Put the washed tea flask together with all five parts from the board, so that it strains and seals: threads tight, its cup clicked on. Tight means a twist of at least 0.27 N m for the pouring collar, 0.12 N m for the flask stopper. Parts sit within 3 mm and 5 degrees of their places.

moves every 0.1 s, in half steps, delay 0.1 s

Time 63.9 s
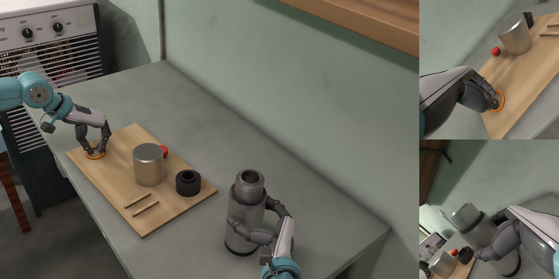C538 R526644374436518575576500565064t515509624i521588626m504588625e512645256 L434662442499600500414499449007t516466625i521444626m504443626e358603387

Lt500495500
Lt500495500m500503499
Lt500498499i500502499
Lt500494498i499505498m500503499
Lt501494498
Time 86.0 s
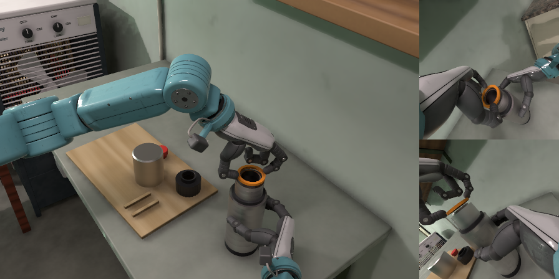C538 R526644374436518575576500565064t515509624i521588626m504588625e512645256 L526622375503600498402503481029t517482607i516422608m506455565e433601382

hold
hold
L499502502
hold
L500504500
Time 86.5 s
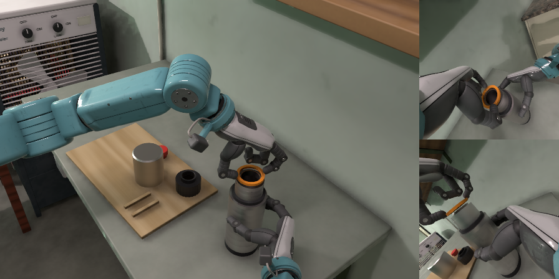C538 R526644374436518575576500565064t515509624i521588626m504588625e512645256 L526622376503600498402503481029t516483607i516423607m506455565e433601382

L500504500
L500504500
L500504500
L502504501
L502504501
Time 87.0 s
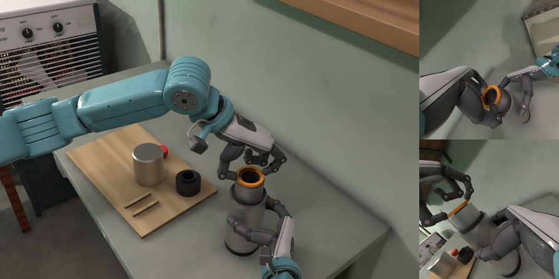C538 R526644374436518575576500565064t515509624i521588626m504588625e513645256 L525623376503600498402503481029t516483607i516423607m506455565e433602382

hold
L498502499
hold
hold
hold
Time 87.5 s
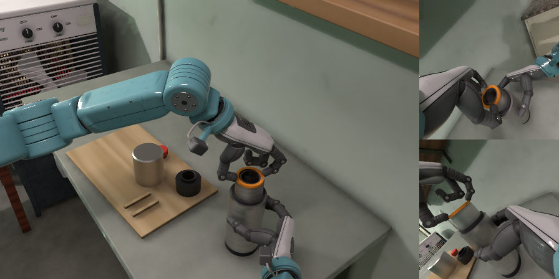C538 R526644374436518575576500565064t515509624i521588626m504588625e512645256 L525623376503600498402503481029t516483607i516423607m506455565e433602382

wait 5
Lt500497499i500503499
Lt500499500i500501500
Lt500501500i500499500
Lt500502501i500498501
Lt499503501i499498502
Lt499503502i499497504
L502500501t499505505i499496507m500500501
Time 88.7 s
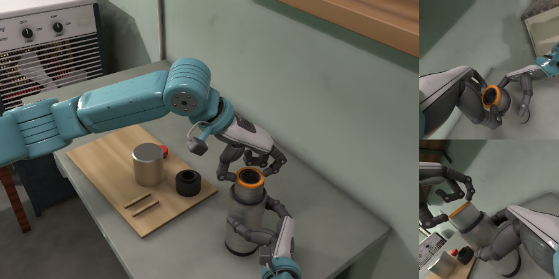C538 R526644374436518575576500565064t515509624i521588626m504588625e512645256 L525623376503600498402503481031t516484608i516422608m506455565e433602382

L502496501t500504505i500496506m500501505
L500490500t500503505i500497505m500501507
L500482500t500503506i500496505m500501507
L500476500t500502504m500500505
L500468500t500505508i500496508
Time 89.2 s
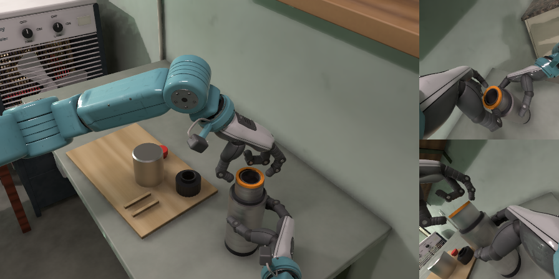C538 R526644374436518575576500565064t515509624i521588626m504588625e513645256 L526622376503600498402503481040t515491615i515415617m506456571e433601382

L500466500t501502504i500498503
L500466500t500505506i500496505m500500501
L500474500t502502503
L500486500t501503502
Lt502502501
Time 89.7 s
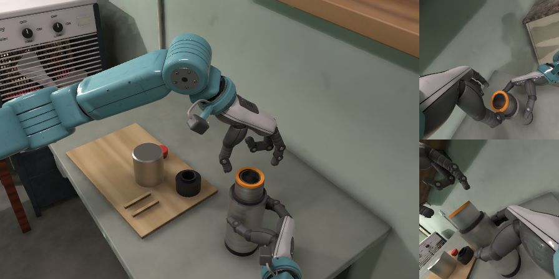C538 R526644374436518575576500565064t515509624i521588626m504588625e512645256 L525614376503600498402503481048t515496623i515409624m506456574e435597381

Lt500502500
Lt499501500
hold
Lt499502500i501497500m500500506
Lt499507500i503492500m499494526
Lt500511499i505488499m498469545
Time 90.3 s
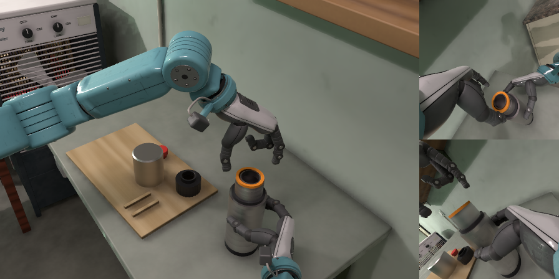C538 R526644374436518575576500565064t515509624i521588626m504588625e512645256 L526613376503600498402503481051t516498624i515408625m506456574e435597381

Lt500512499i506489499m499445544
Li502495499m501443527
Li501498500m498462508
Lm499483500
Lm499494499
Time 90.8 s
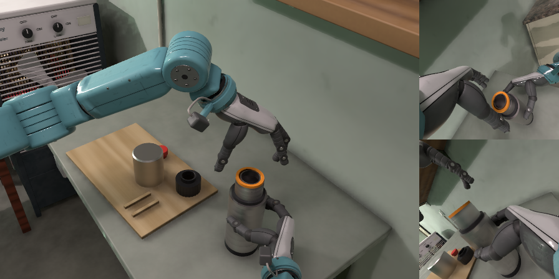C538 R526644374436518575576500565064t515509624i521588626m504588625e513645256 L526613376503600498402503481096t515512623i521394624m505399626e435597381

L496500505t500496501i500504501m500503499
L485500521500494500500t500491502i500508501m500510500
L472500536500488503500t500491501i500511500m500512500
L463500547502484504500t500493500m500510500
L457500550502482504500t500496500i500504498m500504500
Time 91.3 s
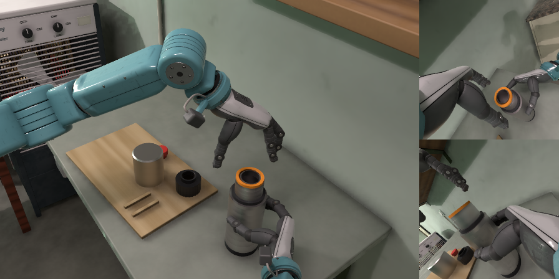C538 R526644374436518575576500565064t515509624i521588626m504588625e512645256 L522613380503600499403502476086t515505625i521404627m504403626e432597383

L456500555500480503500t500495500i500499499m500503500
L455500556500478503500i500501500e462494520
L456502555500474503500t500499500i501500500m500501500
L458504553500472503500t500499500
L459516552500472503500
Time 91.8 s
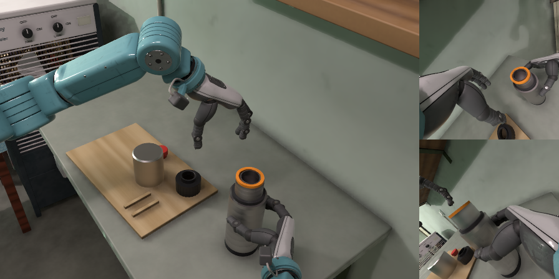C538 R526644374436518575576500565064t515509624i521588626m504588625e512645256 L511613394500600500409500458075t515499624i521408625m504408625e423596388

L461530553502470501500
L460552550500468500500
L463568544500468500500i499500500
L469576537500470500500
L480576527500474500500
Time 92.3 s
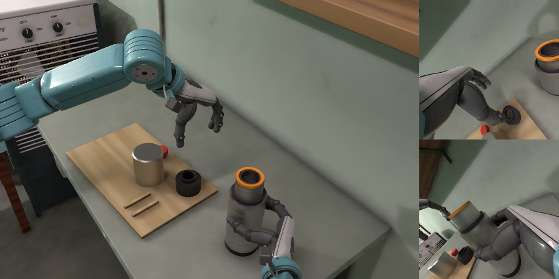C538 R526644374436518575576500565064t515509624i521588626m504588625e512645256 L500623408500600500425499434075t515499624i522408625m504408625e413602391

Rt501537492 L489574517500478500500
L494568508502482501500e494526495
L497564503502484501500e495522496
L497560503500486500500
L497556500500490500500
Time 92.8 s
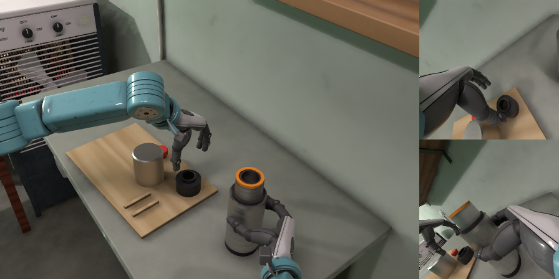C538 R526644374436518575576500565064t515509624i521588626m504588625e512645256 L497642412499600500439500421075t515498624i521408625m504408625e410610390

L497544500500494500500
L500524500
hold
hold
hold
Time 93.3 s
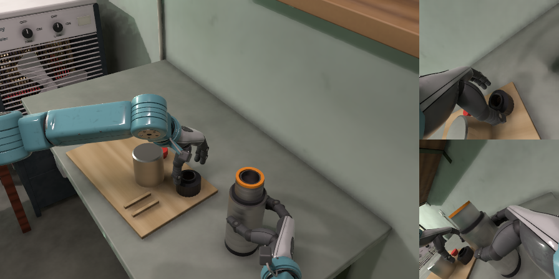C538 R526644374436518575576500565064t515509624i521588626m504588625e513645256 L497651413499600500444499417075t515498624i521408625m504408625e410614389

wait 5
L500506500t500498500i500502500m500502500
L500512500t500494501i500504501
L500516500500498500500t500498500i500502500
L499518502t500494500i500504500m500502500
L499520502t500489500i500507500m500504500
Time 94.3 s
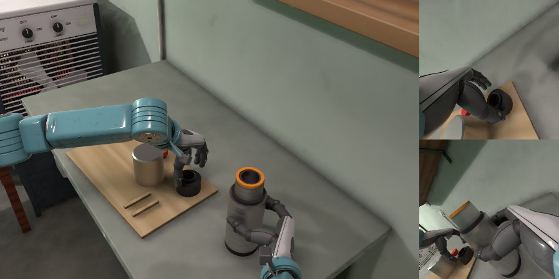C538 R526644374436518575576500565064t515509624i521588626m504588625e513645256 L497654412499600500444499417069t516495625i521411626m504410625e410615389

L499522502t499502500i500499500m499500500
L500520500m500499500
L500520500
L498518499
L498514499
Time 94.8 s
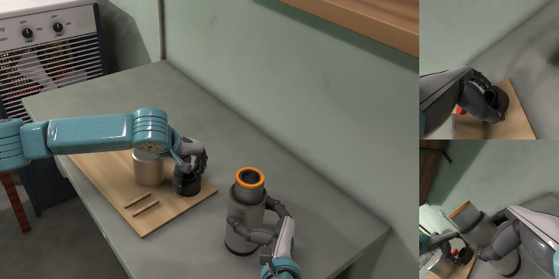C538 R526644374436518575576500565064t515509624i521588626m504588625e513645256 L497659413499600500444499417070t515496625i521411626m504411625e409617388

hold
hold
Lt501499500i500502500m500503500
Lt501497500i500504500m500505500
hold
Lt500497500i500504500m500505500
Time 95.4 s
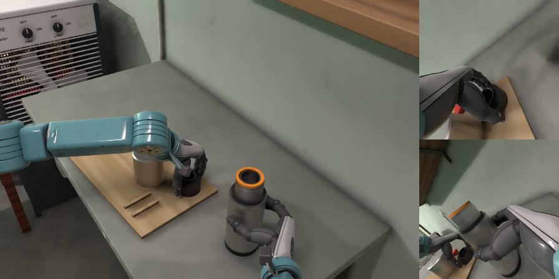C538 R526644374436518575576500565064t515509624i521588626m504588625e513645256 L496660412499600500444499417068t515496625i521412626m504413625e409618387

Lt500497500i500504500m500505500
Li500504500m500505500
Lt500497500i500504500m500505500
L500502500t500497500i500505500m500505500
Lt500502500i500505500m500500499
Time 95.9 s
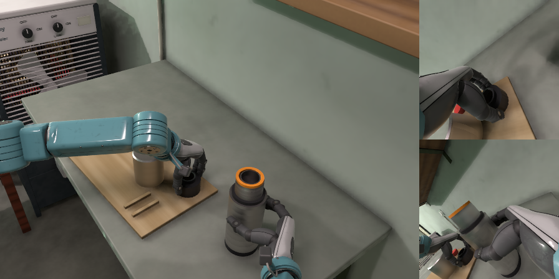C538 R526644374436518575576500565064t515509624i521588626m504588625e513645256 L496660412499600500444499417058t515492625i521418626m504419626e409618387

Lt500501500i501500500m500501500
Lt500490499i500505499m500503499
L500500500t501478498i500510499m500507499
Lt502471496i499516497m500509498
Lm500510498
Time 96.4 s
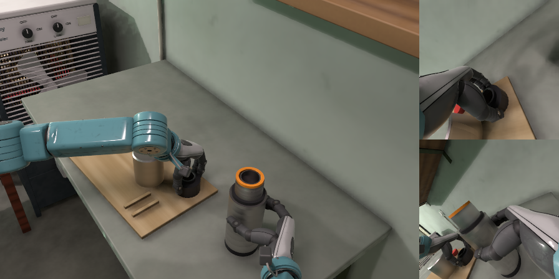C538 R526644374436518575576500565064t515509624i521588626m504588625e513645256 L496661412499600500444499417055t515491624i521421625m504421625e409618387

Lt502473496i499519497m500512498
hold
Li500518497
L500498500t501472495
L502484501
